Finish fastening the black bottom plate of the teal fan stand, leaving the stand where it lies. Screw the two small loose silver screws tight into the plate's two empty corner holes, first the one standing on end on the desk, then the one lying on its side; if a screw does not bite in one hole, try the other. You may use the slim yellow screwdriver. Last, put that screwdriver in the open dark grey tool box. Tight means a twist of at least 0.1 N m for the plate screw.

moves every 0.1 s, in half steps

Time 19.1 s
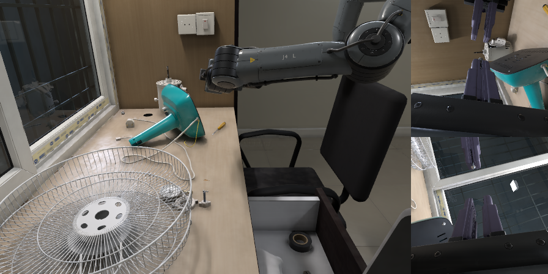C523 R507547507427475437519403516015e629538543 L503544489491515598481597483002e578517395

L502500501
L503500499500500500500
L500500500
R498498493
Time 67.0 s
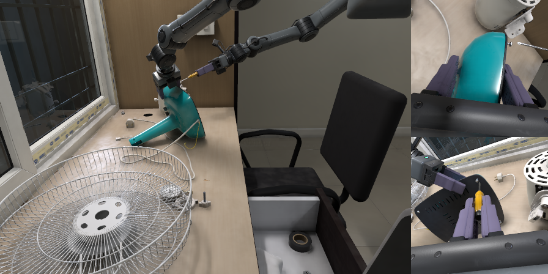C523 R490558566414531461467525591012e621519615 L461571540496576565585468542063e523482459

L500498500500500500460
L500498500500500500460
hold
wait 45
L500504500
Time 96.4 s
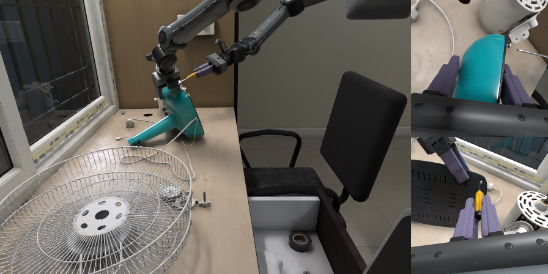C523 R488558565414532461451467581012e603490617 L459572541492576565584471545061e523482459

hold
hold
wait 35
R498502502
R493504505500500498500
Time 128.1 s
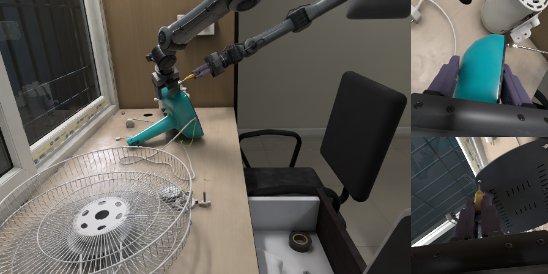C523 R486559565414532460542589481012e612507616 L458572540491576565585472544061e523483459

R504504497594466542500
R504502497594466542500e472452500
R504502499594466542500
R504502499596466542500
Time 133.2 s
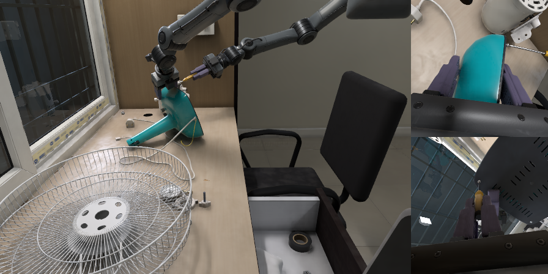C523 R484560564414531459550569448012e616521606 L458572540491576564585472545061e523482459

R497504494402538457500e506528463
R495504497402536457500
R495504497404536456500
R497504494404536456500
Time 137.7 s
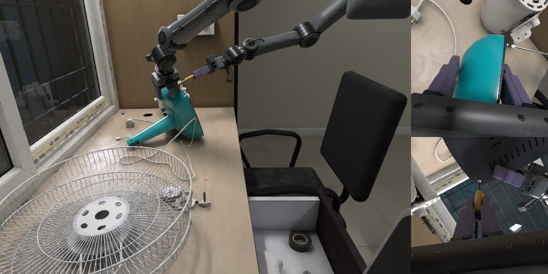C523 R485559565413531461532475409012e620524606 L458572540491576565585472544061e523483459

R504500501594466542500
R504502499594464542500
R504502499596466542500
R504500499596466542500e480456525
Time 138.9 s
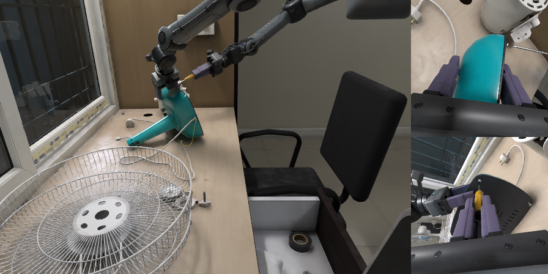C523 R486559565415533460496573568012e606497616 L458572540491576565585472544061e523483459

R502502502596466542500
R504502499594466542500e484474490
R506504499594464542500e495492497
R504502499594464542500e498498498
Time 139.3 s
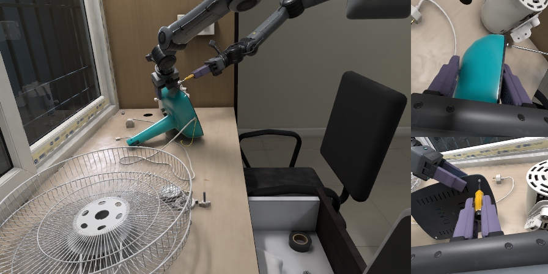C523 R486560565414533461459503591012e603492614 L458572540491576565585472544061e523483459

R502502502589468539500e500500500
R504502499554480524500
R504502499517494507500
hold
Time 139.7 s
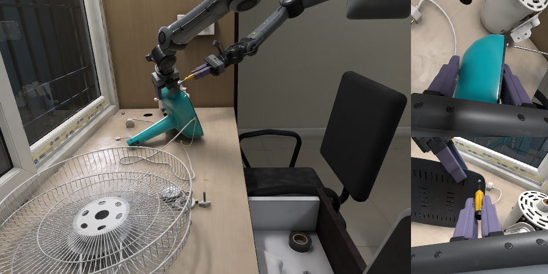C523 R485559565414533461451467581012e602491614 L458572540491576565585472544061e523483459

R504502501500500500500
hold
hold
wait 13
R502504498
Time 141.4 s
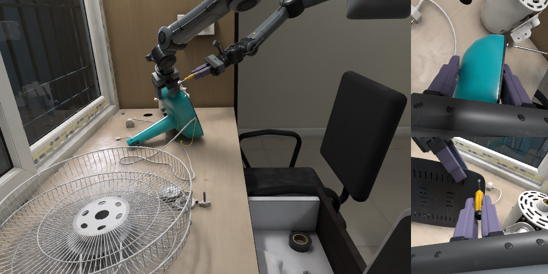C523 R486559565414533461451467581012e602491614 L458572540491576565585472544061e523483459

hold
R500504498500500498500
R500504500
R500504498
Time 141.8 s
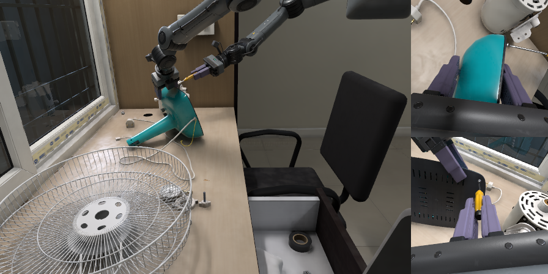C523 R485560565414534461451468581012e602492613 L458572540491576565585472544061e523483459

R497504496
R495504497
R493504495493502497500
R493504493461516482500
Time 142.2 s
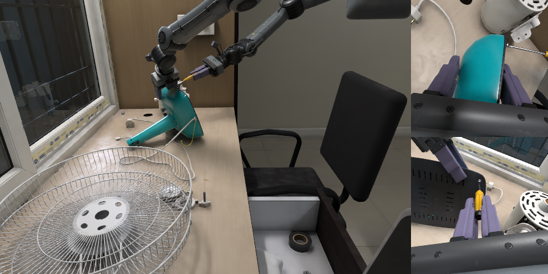C523 R484560565414533461451470582012e602493612 L458572540491576564585472545061e523483459

R495504493426530465500
R497504492406536458500
R497504494404536456500
R497504494404536456500
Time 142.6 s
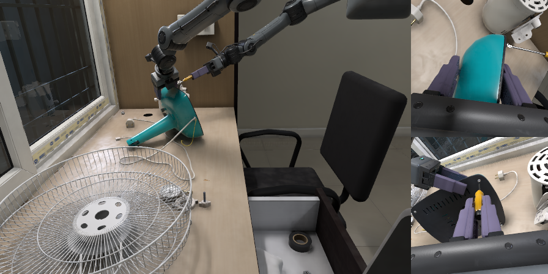C523 R484560564415534460469529591012e607501614 L458572540490576564585472545060e523483459

R497504492404536456500
R497504492402536457500
R497504492402536457500
R495502493404536456500
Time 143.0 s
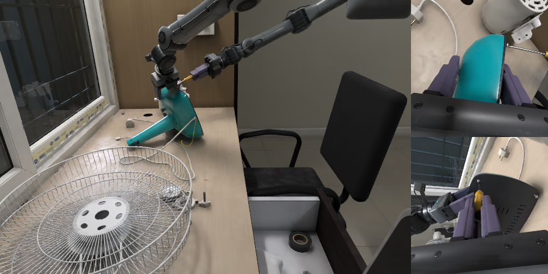C523 R484560564415533459515591540012e612511612 L458572540490576564585472545060e523483459

R495502493404536456500
R495502493404536458500
R495502493402538459500
R495502493402538457500
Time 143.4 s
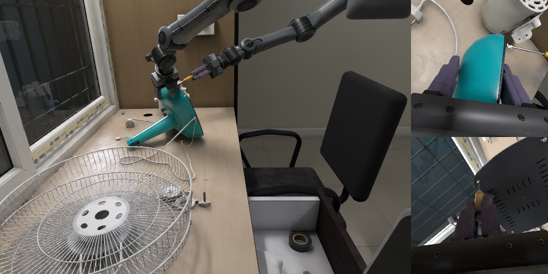C523 R484560564414531459547581464012e616520607 L458572540490576564585472545060e523483459

R495502493404536458500
R495502495402536459500
R493502495402536458500e503524457
R493502495402536458500
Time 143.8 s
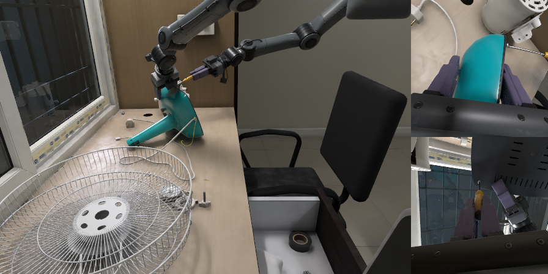C523 R484560564414530460547517413012e618526600 L458572540490576564585472545060e523483459

R493502495404538456500
R495502493404538456500
R495502495402538459500
R495502495402538458500
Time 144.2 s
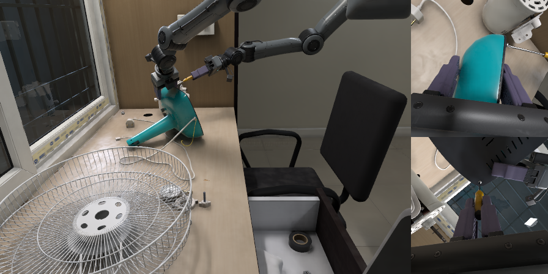C523 R484560564413531461514441420012e620531589 L458572540490576564585472545060e523483459

R493502495402538458500
R493504495402538458500
R495504495404538458500e493498467
R495504495404538458500e494496489
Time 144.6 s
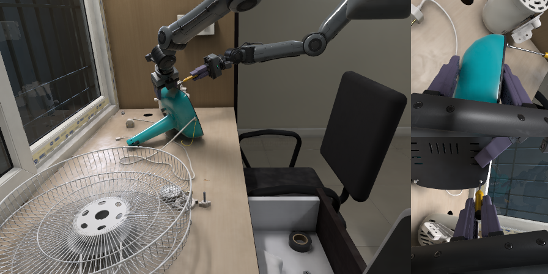C523 R484560564413532462473406482012e619533579 L457572540490576564585472546060e523483459

R495504495404538458500e494494499
R493502495404538456500e492494499
R493502495411534459500e491494495
R495504495444522476500
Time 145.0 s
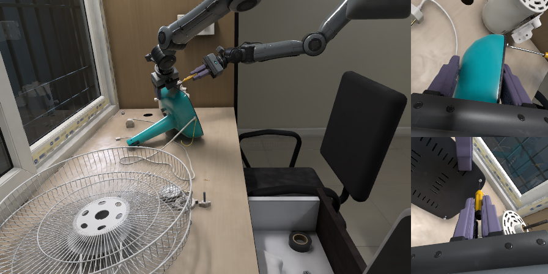C523 R484560564414534462450432553012e618532579 L457572540490576564585472546060e523483459

hold
hold
R493502495500502498500
hold
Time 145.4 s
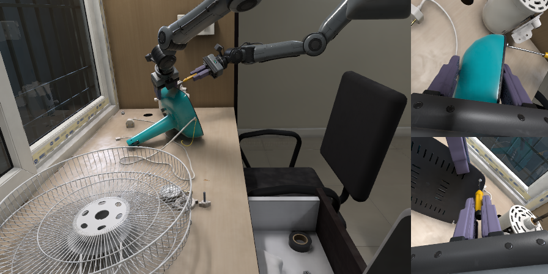C523 R484561564414533462449439561012e619532578 L457572540490576564585472546060e523483459

hold
hold
hold
hold
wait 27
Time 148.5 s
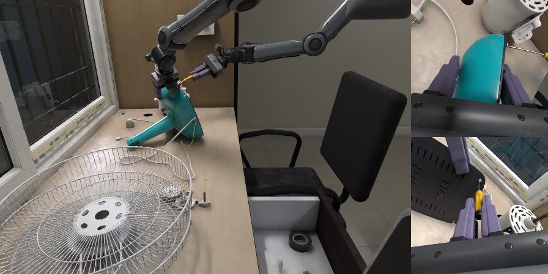C523 R484560564414534462449439561012e618532578 L457572540490576564585472546060e523483459

hold
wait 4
R499500496511496506500
R506498499526492512500
R510496502548484521500
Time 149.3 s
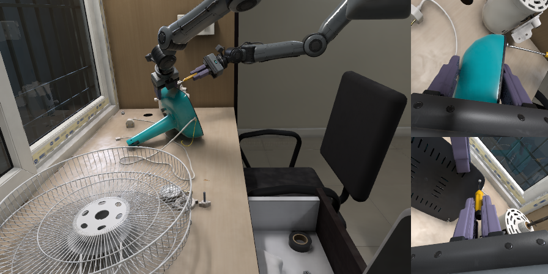C523 R484560564413533463451428549012e619533579 L458572540491576564585473545060e523483459

R515498506567474530500
R513498506582468536500e513498555
R507500503591466540500e507492560
R504502501594466542500
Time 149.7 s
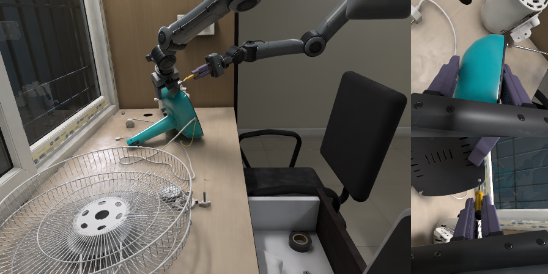C523 R485560565413532463473405483012e622533590 L458572540491576565585472544060e523483459

R504502499594466542500
R504500499594464542500
R504500501596464542500
R505502503596466542500
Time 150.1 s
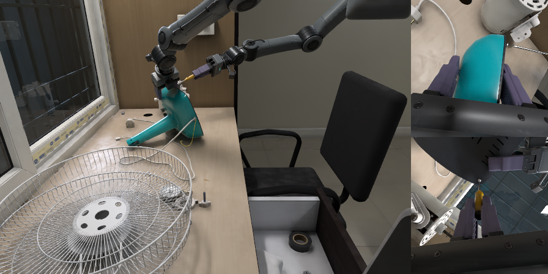C523 R486559565413530462514440421012e621529600 L458572540491576565585472544060e523483459

R504502501594466542500e489466544
R502502500593466540500
R502502502593466540500
R504502499594466542500
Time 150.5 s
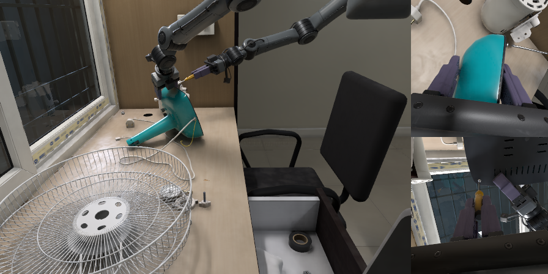C523 R485560565413530460545515412012e618521609 L458572540491576565585472544060e523483459

R504502501596466542500
R504502499596466542500
R504502501596464542500
R504502501593464540500e477452520
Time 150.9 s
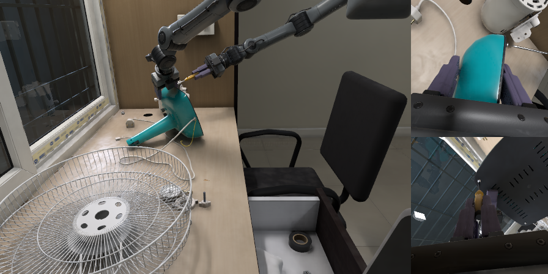C523 R486560565414531459547580462012e615513614 L458572540491576565585472544060e523483459

R502500502593466540500
R502500500594466542500
R504502497594466542500
R504502499594466542500
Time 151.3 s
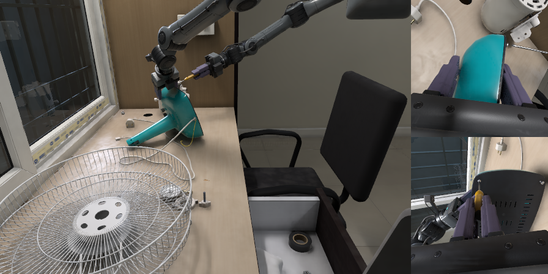C523 R486560565415532459517591537012e609503616 L458572540491576565585472544060e523483459

R504502499596466542500e471450496
R504502499596464542500
R504502499594464542500
R504502501594466542500e482474491
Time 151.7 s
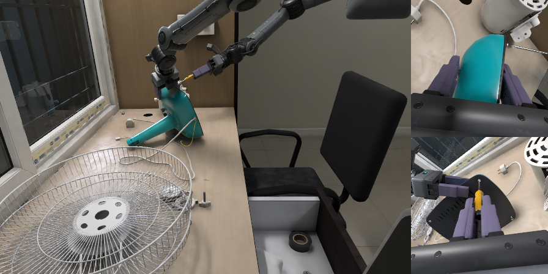C523 R486560565415533460475542587012e603493615 L458572540491576565585472544060e523483459

R504502501594466542500e493488497
R504502499593466540500e498496498
R504502499589468539500e498498498
R502502500554480524500
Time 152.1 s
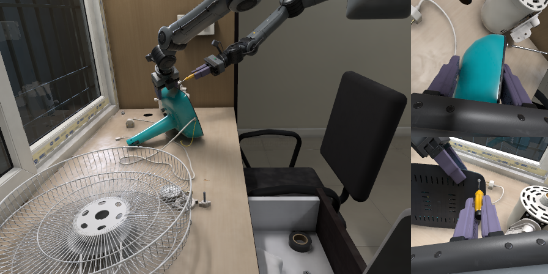C523 R486560565414534462452471583012e602491614 L458572540491576565585472544060e523483459

R504502499517492507500
hold
hold
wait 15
R502504502
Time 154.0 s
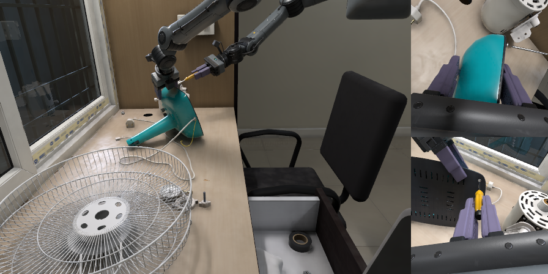C523 R486560565414534461451468581012e602490614 L458572540491576565585472544060e523483459

R500504502
R498504500
R500502498
R499504496
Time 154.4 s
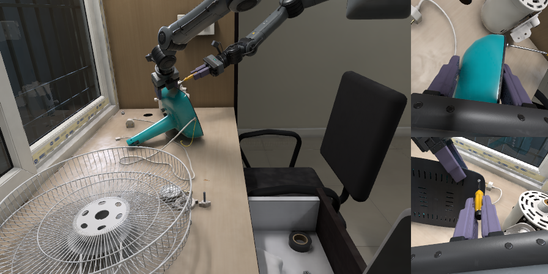C523 R485560565414534461451468581012e602491613 L458572540491576565585472544060e523483459

R498504498
R498504498
R497504496
R497504496
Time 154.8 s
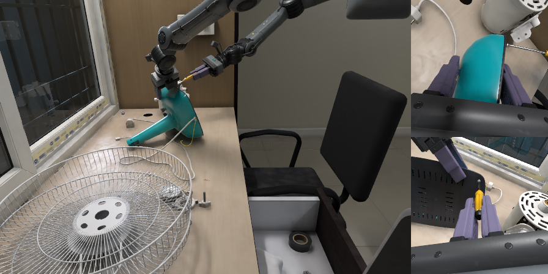C523 R484560565414534461451468581012e601492612 L458572540491576565585472544060e523483459

hold
hold
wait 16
R497504494461516482500
R497504494421530464500
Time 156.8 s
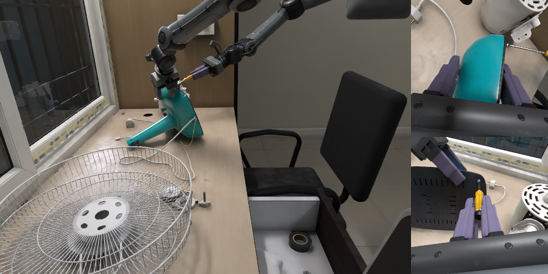C523 R484560565415534461455490589012e602493613 L458572540491576564585472545060e523483459

R499504494406536458500
R499504492411534459500
R497502494443522474500
hold
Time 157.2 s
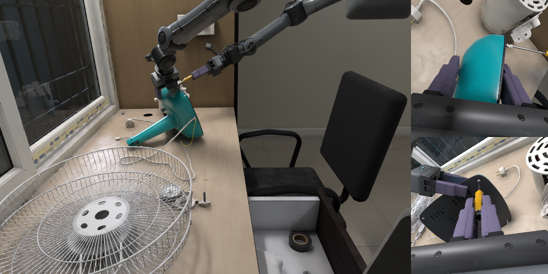C523 R484560564415534460476544587012e607501614 L458572540491576565585472545060e523483459

hold
hold
hold
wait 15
R504500497
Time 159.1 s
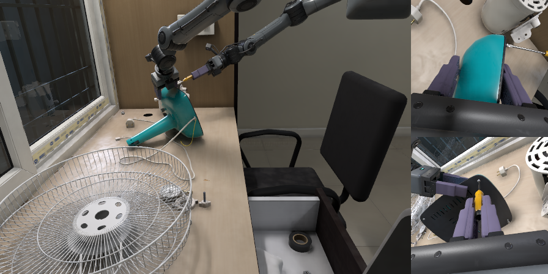C523 R484560564415534460477544587012e607501615 L458572540491576565585472545060e523483459

R510498500505498503500
R517496505539486518500
R518496509576472533500
R513496506591466540500
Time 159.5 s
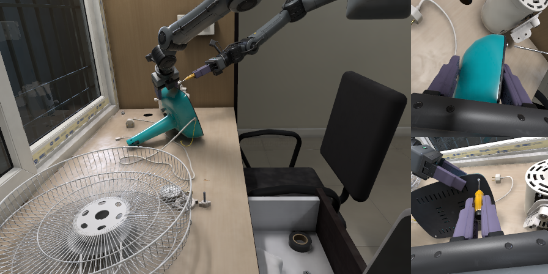C523 R487559565414534461459503591012e606496617 L458572540491576565585472545060e523483458

R510498502587468539500
R507500503554480524500
hold
hold
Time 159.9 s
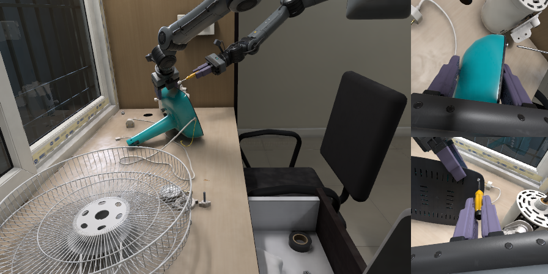C523 R487559566414534462451467581012e604491617 L458572540491576565585472544060e524483458

hold
hold
hold
hold
hold
hold
hold
hold
R504502499
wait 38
R500504498
R495506497500500502500
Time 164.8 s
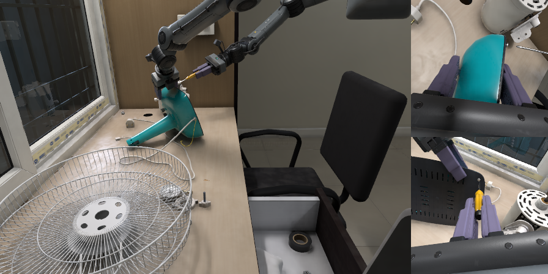C523 R487559565414534462451468581012e603491616 L458572540491576565585472544060e523483458

R493508495
R493506497
R495504497
R500504498
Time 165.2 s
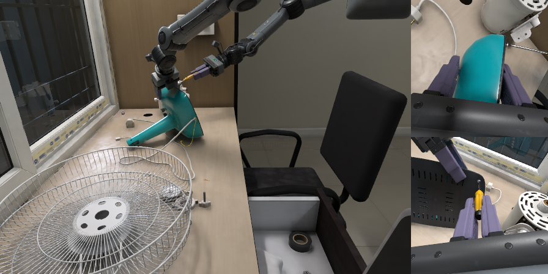C523 R485560564414533461451467581012e602493613 L458572540491576565585472544060e523483458

R500504498
R498504498
R496504499
R498504498
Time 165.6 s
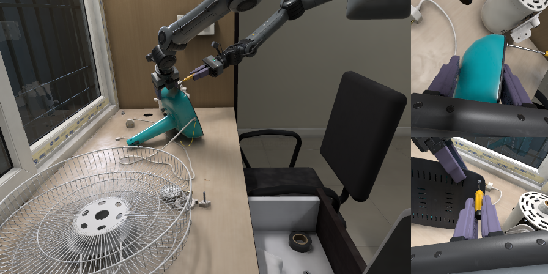C523 R484560564414533461451467581012e602494612 L458572540491576565585472545060e523483459

R497504496
hold
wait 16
R495504495
R495504495493502497500
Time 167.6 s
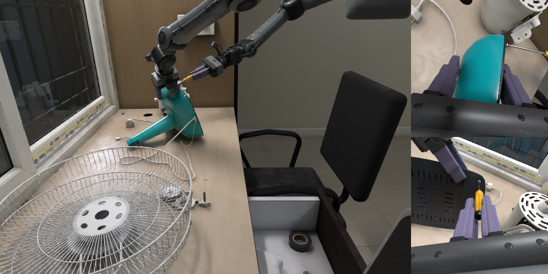C523 R484560564414533461451467581012e602494612 L458572540491576564585472545060e523483459

R495504495458514480500
R495504493422528466500
R497504492406536458500
R497504492404536456500
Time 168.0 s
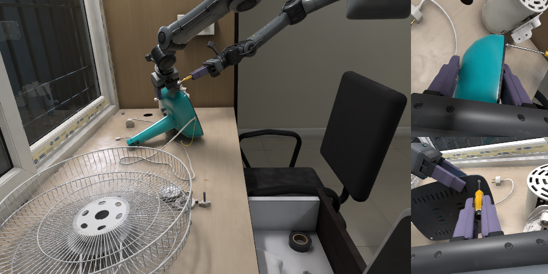C523 R484560564414533460465519592012e606500613 L458572540491576564585472545060e523483459

R497504494402536457500
R497504494402538457500e516540487
R497504492404538456500
R497504494404536456500
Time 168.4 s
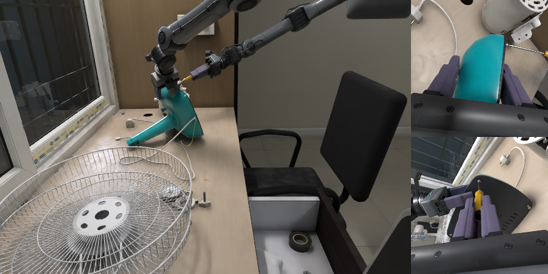C523 R484560564414532460505582557012e610508613 L458572540491576564585472545060e523482459

R495504495402536457500
R497504494402536457500
R497504494404538456500
R497504494404538456500
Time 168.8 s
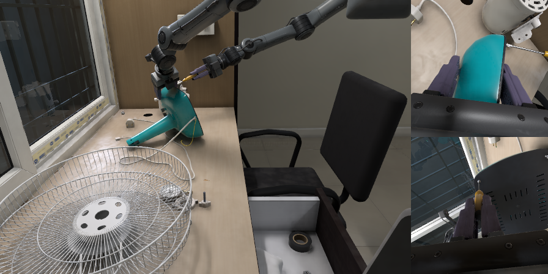C523 R484560564414531460541590483012e615517609 L458572540491576564585472545060e523483459

R495504495402536457500
R495504497402536457500
R495504495404536454500
R497504494404538454500
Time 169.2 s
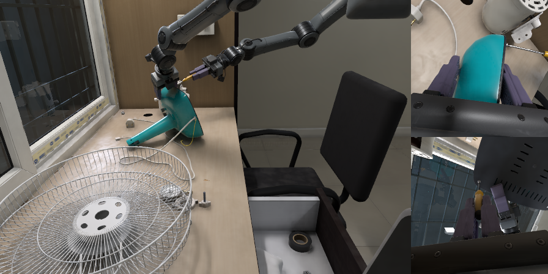C523 R483560564414531460550536421012e617525601 L458572540490576564585472545060e523483459

R497506494402538457500
R497506496402536457500e499518456
R497506496404536456500
R497506494404536456500
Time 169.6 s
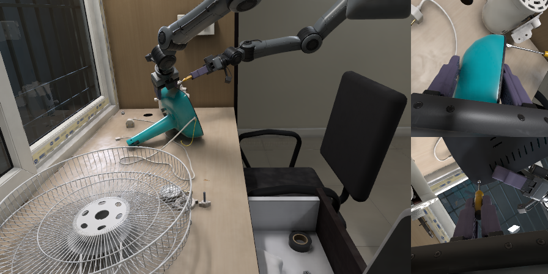C523 R483560564414531460525459413012e619530592 L458572540490576564585472545060e523483459

R497506494402538457500
R497506494402536455500
R497506494402536457500
R497506494404536456500e493500469
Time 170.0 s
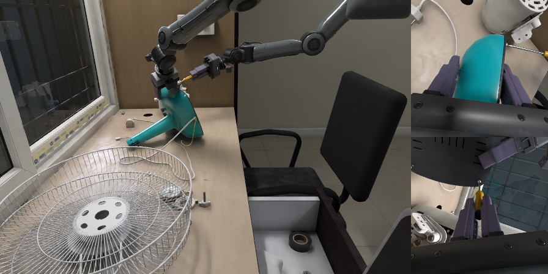C523 R483560564413531461483409463012e618532580 L458572540490576564585472545060e523483459

R499506494404536456500e494498489
R497506494402536457500e494494499
R497504494402536455500e494494499
R497504494410534457500e493494497
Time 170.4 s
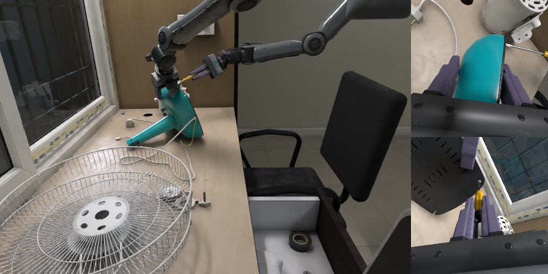C523 R483560564414532461453421539012e618532579 L458572540490576564585472545060e523483459

R497504494443522474500
R497504494480508491500
hold
hold
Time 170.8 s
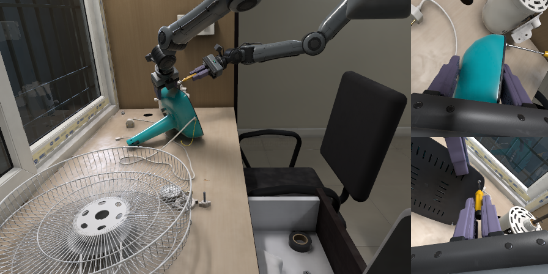C523 R483560564414532461450438561012e618532579 L458572540490576564585472545060e523483459

hold
hold
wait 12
R502502498511496504500
R508500499526490510500
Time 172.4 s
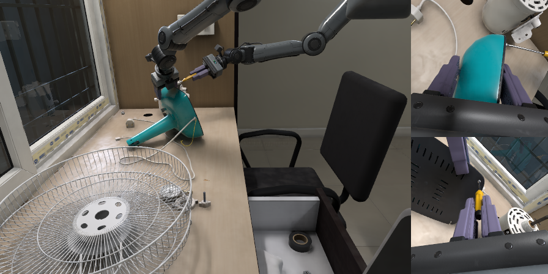C523 R483560564414532461450434556012e618532579 L458572540490576564585473545060e523483459

R512498502547482519500
R515496506567476528500
R511498506582470536500
R507500503591466540500
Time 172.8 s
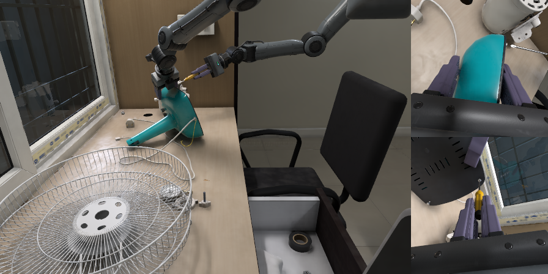C523 R485560564413533462461409512012e621533586 L458572540491576564585473545060e523482459

R504502501594464542500
R504502499594464542500e497480557
R504502499594464542500
R504502501596466542500
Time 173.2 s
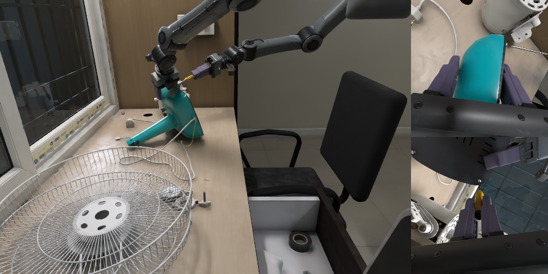C523 R485560564413531461498420440012e621529598 L458572540491576564585473545060e523482459

R504502501596466542500
R504500501593466540500
R502500502593466540500
R504502499594464542500
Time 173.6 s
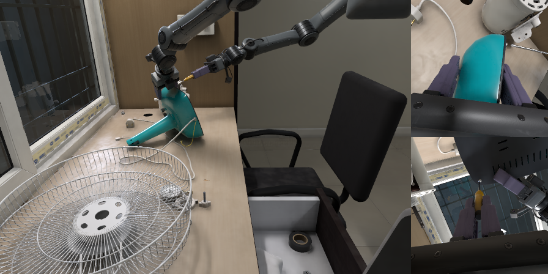C523 R485559565413531461540495408012e619523607 L458572540491576564585473545060e523482459

R504502499596464542500
R504502499596466542500e483458531
R504502499594466542500
R504502501593466540500
